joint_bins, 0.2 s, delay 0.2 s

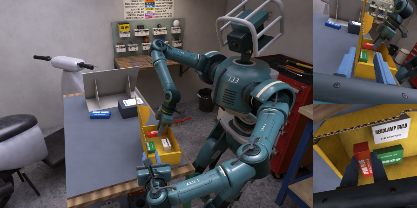R joints 111 21 -124 120 -105 63 109, 410 -78 924, 31 -4 -95, 14 99 0, 23. L joints 80 40 -101 50 1 90 74, 540 181 1028, -20 -98 -7, -98 20 4, 35. Torso joints 406. Base. Camera 733 771 1596, -30 -82 -49, -94 34 1

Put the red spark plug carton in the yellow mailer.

128 128 128 128 128 128 128 42 126 127 129 126 131 129 130 82 128 128 128 128
